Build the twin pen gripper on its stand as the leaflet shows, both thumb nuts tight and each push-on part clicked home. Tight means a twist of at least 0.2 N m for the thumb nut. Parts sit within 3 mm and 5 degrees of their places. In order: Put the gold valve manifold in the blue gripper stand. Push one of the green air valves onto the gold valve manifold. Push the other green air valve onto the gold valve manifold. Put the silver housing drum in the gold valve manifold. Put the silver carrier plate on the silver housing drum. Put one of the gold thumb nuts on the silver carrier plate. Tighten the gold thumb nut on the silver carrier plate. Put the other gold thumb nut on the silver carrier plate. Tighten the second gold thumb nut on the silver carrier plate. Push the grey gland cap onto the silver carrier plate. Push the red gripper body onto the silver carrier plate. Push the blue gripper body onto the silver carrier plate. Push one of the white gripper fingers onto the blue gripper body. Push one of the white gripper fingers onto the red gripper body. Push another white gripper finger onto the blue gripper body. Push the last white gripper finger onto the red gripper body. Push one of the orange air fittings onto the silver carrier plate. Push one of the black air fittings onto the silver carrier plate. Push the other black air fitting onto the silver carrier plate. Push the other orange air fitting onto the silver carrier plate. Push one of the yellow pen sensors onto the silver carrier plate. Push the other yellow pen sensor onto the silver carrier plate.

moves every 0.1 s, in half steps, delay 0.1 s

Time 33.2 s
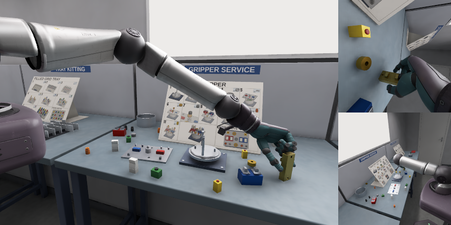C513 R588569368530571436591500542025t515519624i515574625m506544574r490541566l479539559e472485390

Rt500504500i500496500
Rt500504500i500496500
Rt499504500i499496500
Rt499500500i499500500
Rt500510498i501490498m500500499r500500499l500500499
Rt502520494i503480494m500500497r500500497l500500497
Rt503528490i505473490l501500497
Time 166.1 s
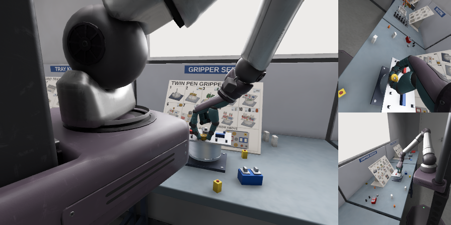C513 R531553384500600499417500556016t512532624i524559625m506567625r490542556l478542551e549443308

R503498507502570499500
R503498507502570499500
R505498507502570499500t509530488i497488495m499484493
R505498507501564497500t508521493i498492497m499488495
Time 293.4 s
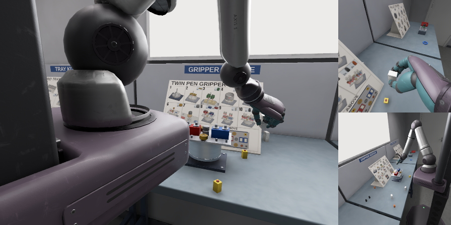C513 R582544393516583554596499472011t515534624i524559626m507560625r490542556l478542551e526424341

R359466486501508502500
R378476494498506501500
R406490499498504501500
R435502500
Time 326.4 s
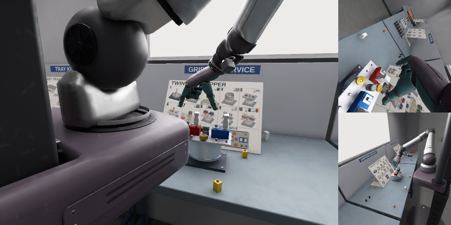C513 R527531398509594534405498531068t515490623i515602625m506544575r490540566l479539560e546443297

R578466495493532503500t500507500i500489500
R613486495489546505500i500489500
R635506494485556506500t500502498i500489500
R647522493484566509500t500508499i500490499
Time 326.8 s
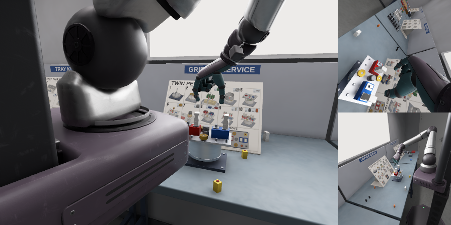C513 R536525398512595529410498544044t515505626i515584626m506544575r490540566l479539560e542439295

R651528496483572512500t500511500i500495500
R650530499485574515500t500511500i500496500
R649532508487574514500t500511500
R649536519489574515500t500501500i500496500
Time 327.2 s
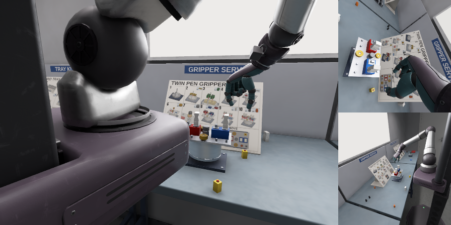C513 R564529396513598513438498578029t515514625i516573625m506544574r490540566l479539560e544439299

R647538533489574515500t500506499i500491498m500500498r500501498l500500498
R642540552492570517500t500501500i500498500m499500500r500501500l500500499
R635540571496562515500t500509499i500495499m500500499r500500499
R621542590498548512500t499502500i499505501m500500501r500500501l500500501
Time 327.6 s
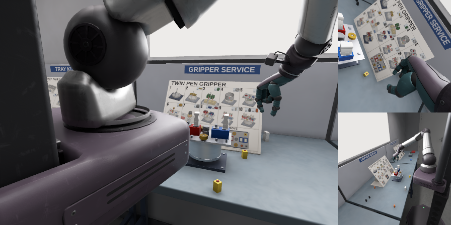C513 R590536400506600502477500597019t515521624i516566625m506544573r490541565l479539558e550444310

R606542605499534507500
R592544617499518503500
R580544627i500502500
R564548625
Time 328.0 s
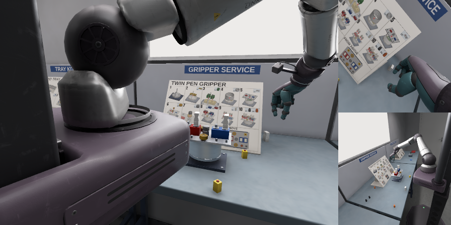C513 R610543417499600500500500600019t515523624i515570625m506544574r490541566l478539559e558457329

R547550619
R515558591
R483568562
R470570530
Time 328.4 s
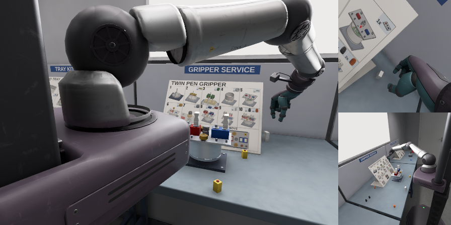C513 R619550435499600500501500600020t515523624i515571625m506544574r490541566l478539559e559478352

R474562511
R488542503
hold
hold
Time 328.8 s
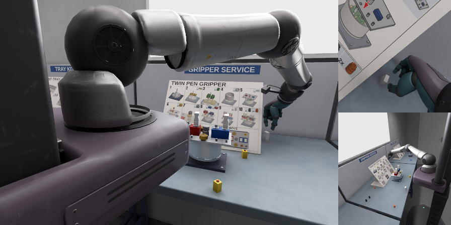C513 R616563441500600500501500600020t515523624i515571625m506544574r490541566l478539559e559483354

hold
hold
R497498499
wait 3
R497498499
hold
hold
R490506498
R485518496
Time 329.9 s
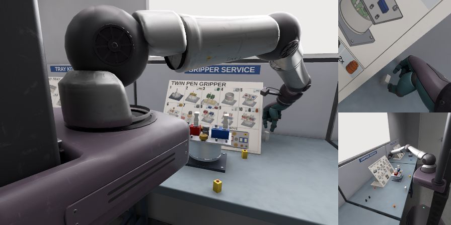C513 R616564441500600500501500600020t515523624i515571625m506544574r490541566l478539559e559484354

R485532496
R489540496
R495542498
R497536499t500504500i500495500
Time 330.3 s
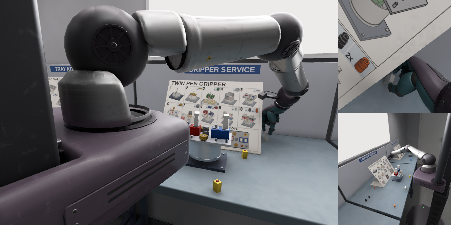C513 R614568441500600500501500600020t515523624i515571625m506544574r490541566l478539559e560485354

R499528498
R499518498t500504500i500495500
Rt500503500i500495500
Rt500503500i500495500
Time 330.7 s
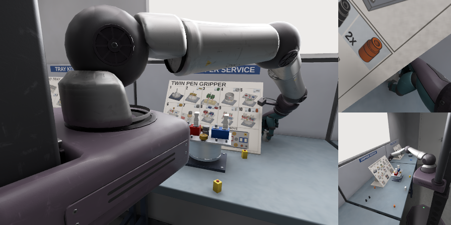C513 R614573441500600500501500600015t515526624i515567625m506544574r490541566l478539559e560489354

Rt500503500i500495500
Rt500501500i500497499
Rt501508498i501492497m500500498r500500498l500500499
Rt501514496i502486495m500500497r500500497l501500497
